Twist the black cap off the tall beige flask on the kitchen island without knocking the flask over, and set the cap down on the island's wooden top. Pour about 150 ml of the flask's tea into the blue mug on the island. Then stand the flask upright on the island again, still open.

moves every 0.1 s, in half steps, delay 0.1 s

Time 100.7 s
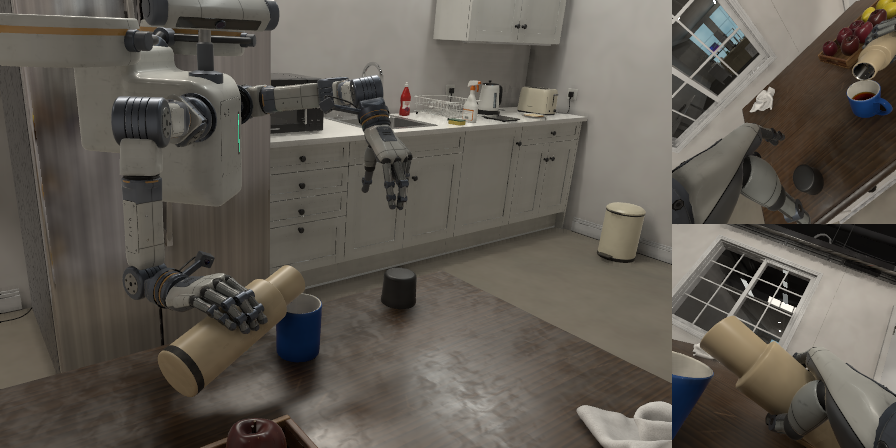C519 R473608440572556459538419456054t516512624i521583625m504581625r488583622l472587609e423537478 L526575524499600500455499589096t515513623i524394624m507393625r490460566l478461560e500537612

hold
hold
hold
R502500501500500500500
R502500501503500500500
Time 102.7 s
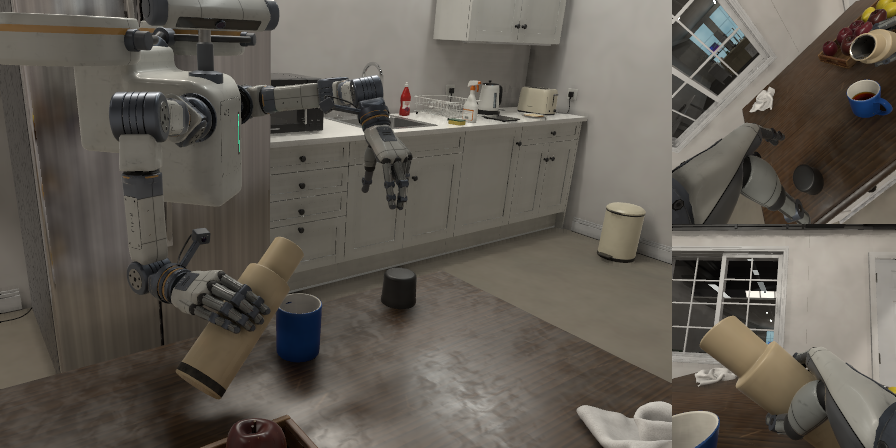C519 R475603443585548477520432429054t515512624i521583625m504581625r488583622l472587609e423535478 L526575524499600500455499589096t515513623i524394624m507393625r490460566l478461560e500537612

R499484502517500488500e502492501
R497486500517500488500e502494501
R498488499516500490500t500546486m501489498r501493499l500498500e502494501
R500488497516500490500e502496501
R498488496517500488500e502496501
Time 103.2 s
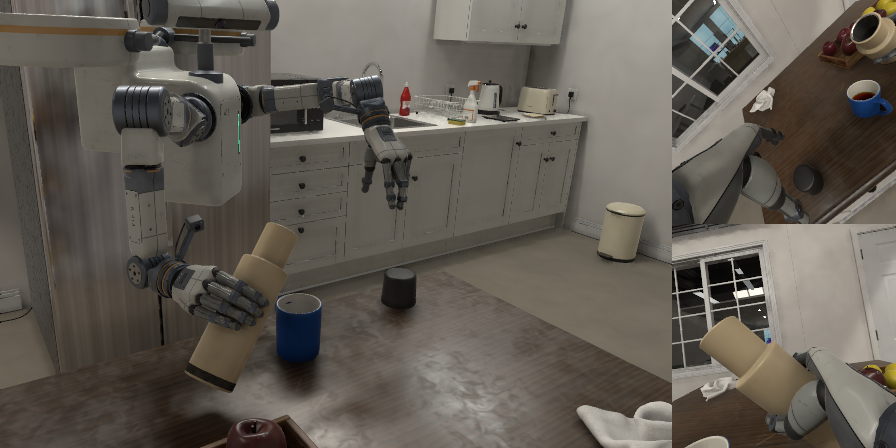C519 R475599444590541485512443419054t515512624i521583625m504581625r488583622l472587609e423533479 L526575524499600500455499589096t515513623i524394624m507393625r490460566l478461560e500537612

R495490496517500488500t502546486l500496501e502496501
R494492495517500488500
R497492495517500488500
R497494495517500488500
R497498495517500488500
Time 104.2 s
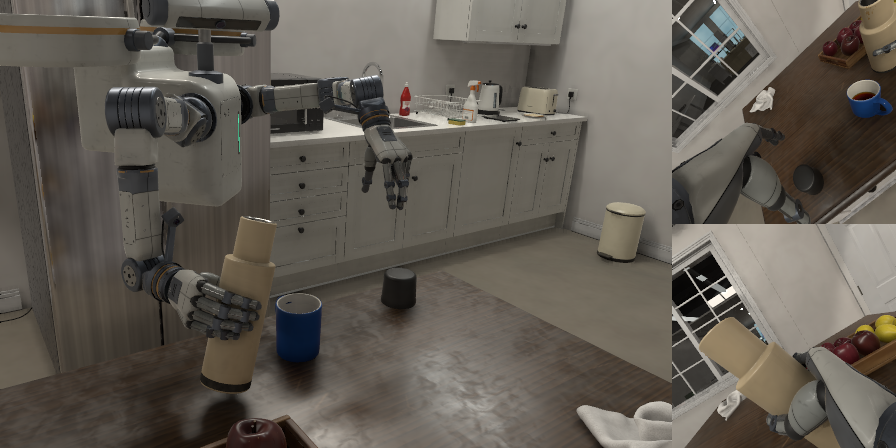C519 R474596441598521495501472404054t514513624i521583625m504581625r488583622l472588608e421534478 L526575524499600500455499589096t515513623i524394624m507393625r490460566l478461560e500537612

R498506493516500490500
R498506493513500490500
R499506494512500492500
R498506496512500492500
R500504497511500493500
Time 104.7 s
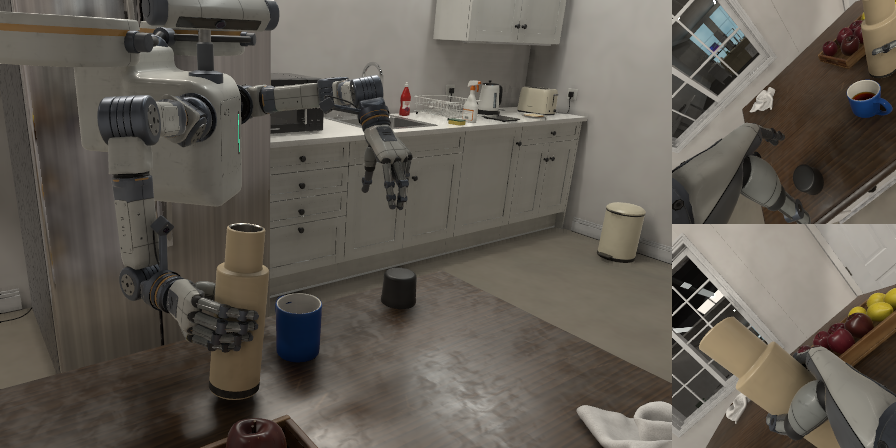C519 R473597438599510498499488401054t515513624i521583625m504581625r488583621l472588608e418538478 L526575524499600500455499589096t515513623i524394624m507393625r490460566l478461560e500537612

R498504499508500496500
R498504499505500497500
hold
hold
R500498500502500501500
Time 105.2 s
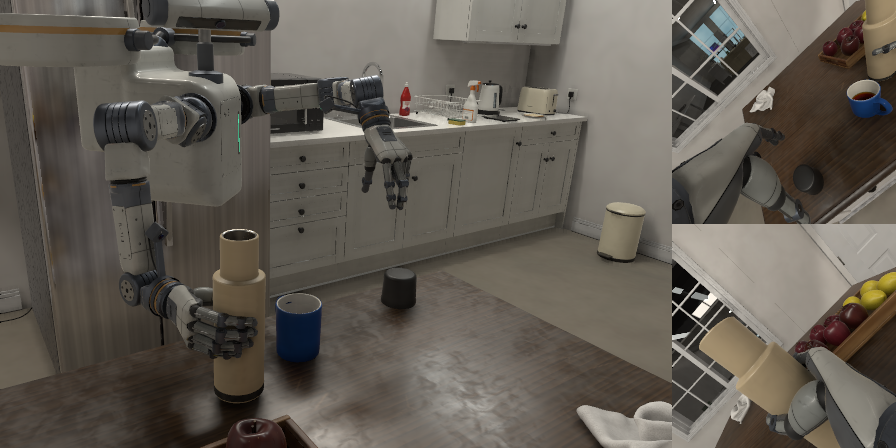C519 R473598437600505498499495400054t515513624i521583625m504581625r488583621l472588608e417540478 L526575524499600500455499589096t515513623i524394624m507393625r490460566l478461560e500537612

hold
R500498500500500500500
hold
Rt504546486l499497501
R502500501
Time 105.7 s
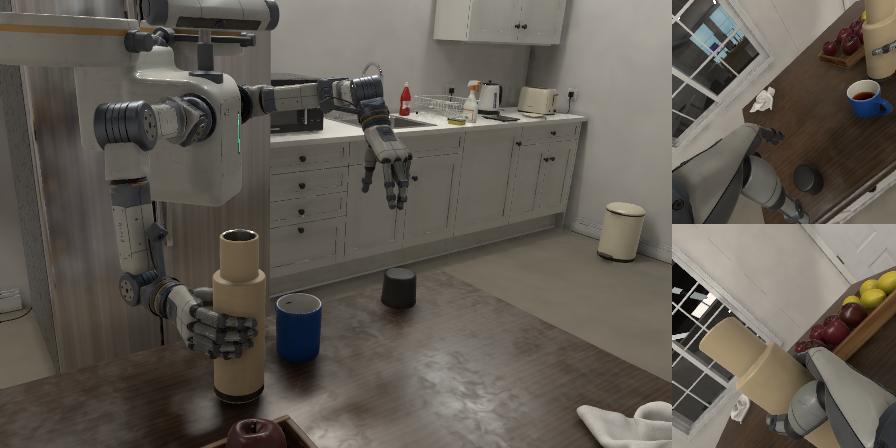C519 R473598437600505498499495400054t515513624i521583625m504581625r488583621l472588608e417540478 L526575524499600500455499589096t515513623i524394624m507393625r490460566l478461560e500537612

R500502503500500500500
R499502502501500498500
R500502500
R500502500
R500502500
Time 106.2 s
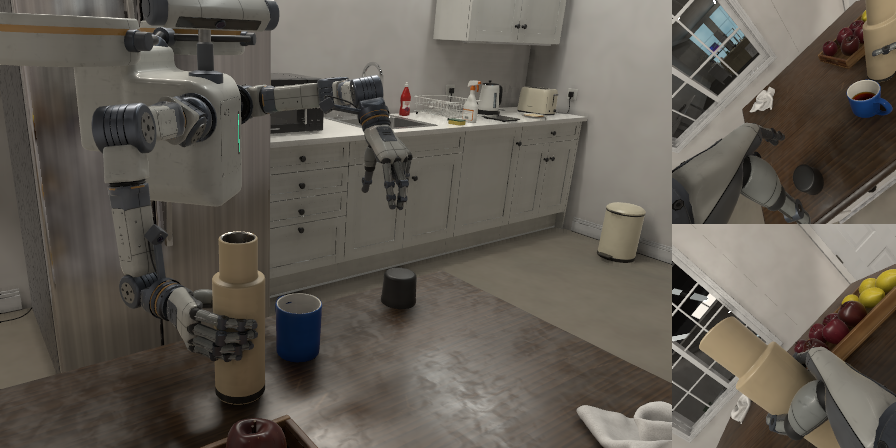C519 R473599437600504498499496400054t515513624i521583625m504581625r488583621l472588608e416541477 L526575524499600500455499589096t515513623i524394624m507393625r490460566l478461560e500537612

R499502502
hold
R500502500
R500502500
R500502500
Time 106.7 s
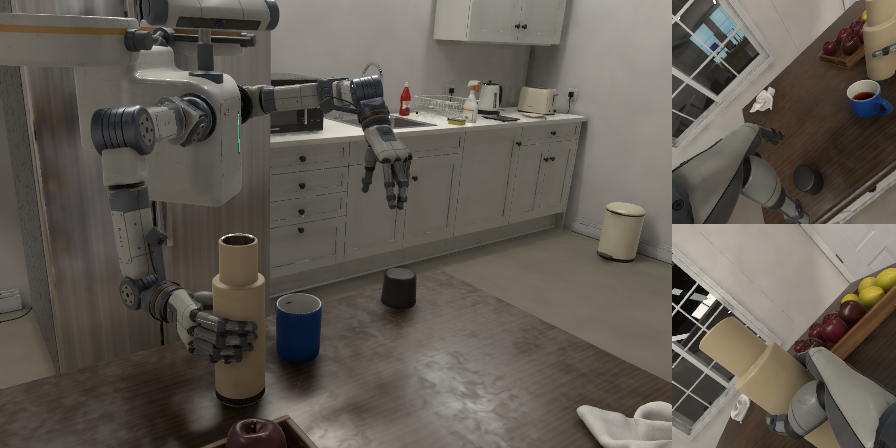C519 R473600437600504499499496400054t515513624i521583625m504581625r488583621l472588608e415542477 L526575524499600500455499589096t515513623i524394624m507393625r490460566l478461560e500537612

R500504500
hold
R500498500
hold
hold
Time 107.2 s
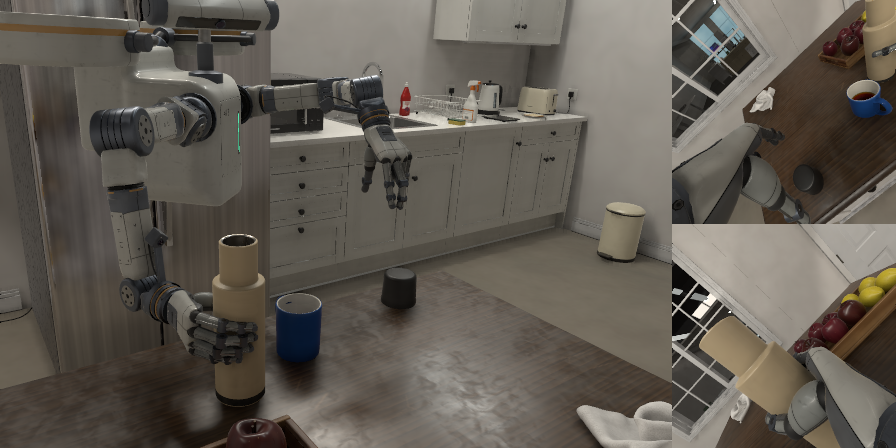C519 R473600437600505499499496400054t516513624i521583625m505581625r488583621l472588608e415542477 L526575524499600500455499589096t515513623i524394624m507393625r490460566l478461560e500537612

hold
hold
hold
R500500500t502527496i500488500m500494499r500496500l500498500
Rt500503500i500499500m500499500r500499500l500499500
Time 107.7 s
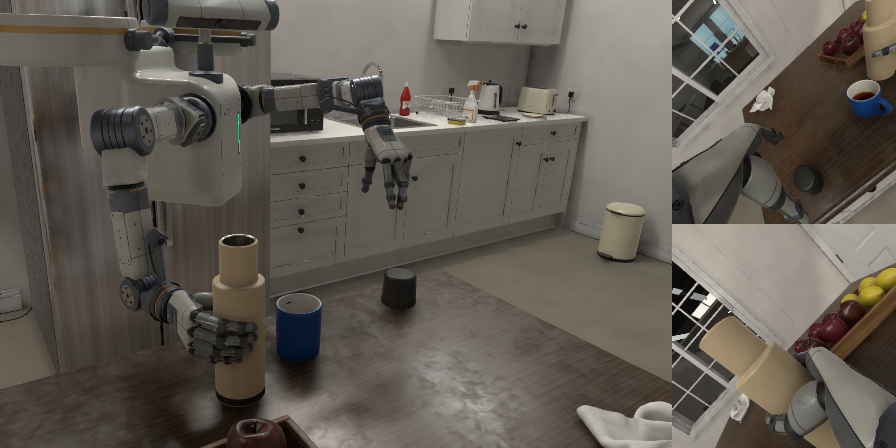C519 R473600437600505499499496400054t516513624i521583625m505581625r488583621l472588608e415542477 L526575524499600500455499589096t515513623i524394624m507393625r490460566l478461560e500537612

Rt500498500i500502500m500502500r500502500l500502500
Rt500497500i500503500m500504500r500504500l500503500
Rt500491500i500508500m500509500r500509500l500506499
Rt500479499i500521498m500520500r500516500l500511496
Rt500478498i500520498m500520500r500518500l500511495
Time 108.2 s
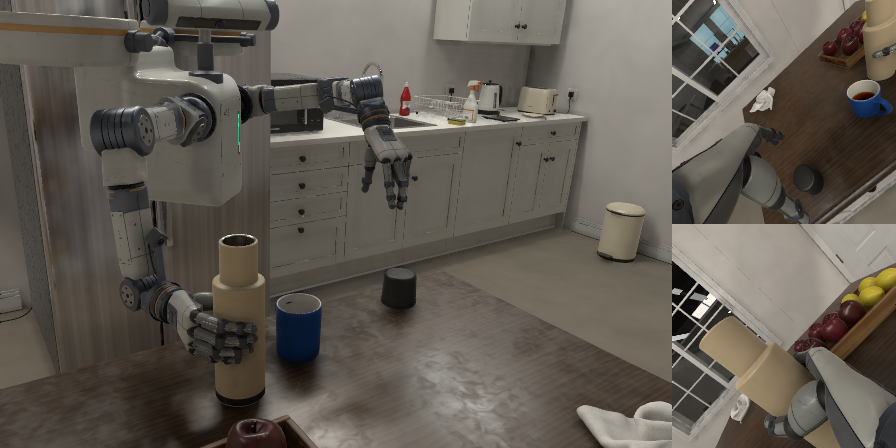C519 R473600437600504499499496400062t516509624i521587625m504585625r488587622l472591608e415542477 L526575524499600500455499589096t515513623i524394624m507393625r490460566l478461560e500537612

Rt500487498i500511498l500509495
Rt500497499i500501500r500506500
hold
hold
hold
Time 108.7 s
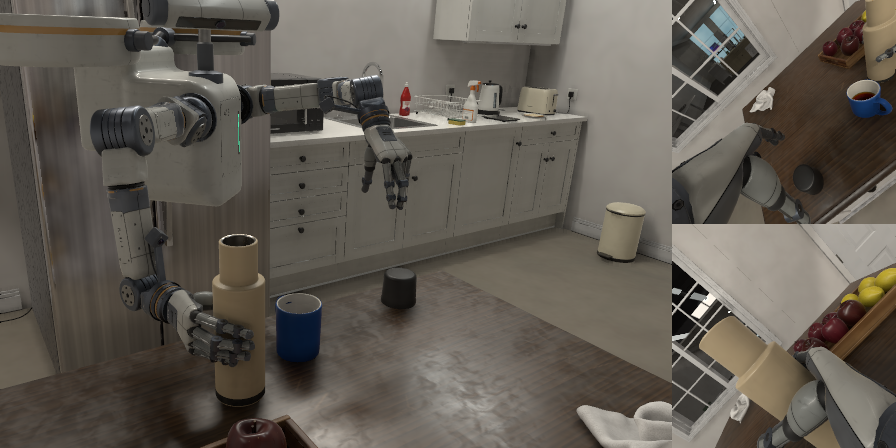C519 R473600437600505499499496400096t516488622i521607624m504606625r487607622l473602604e415542477 L526575524499600500455499589096t515513623i524394624m507393625r490460566l478461560e500537612

hold
hold
hold
hold
hold
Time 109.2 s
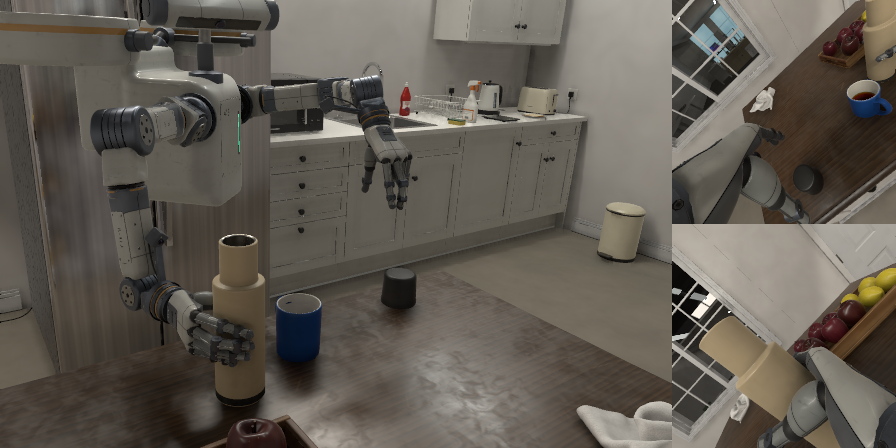C519 R473600437600505499499496400096t515488622i521606624m504606625r487607622l473602604e415542477 L526575524499600500455499589096t515513623i524394624m507393625r490460566l478461560e500537612

hold
hold
hold
hold
hold
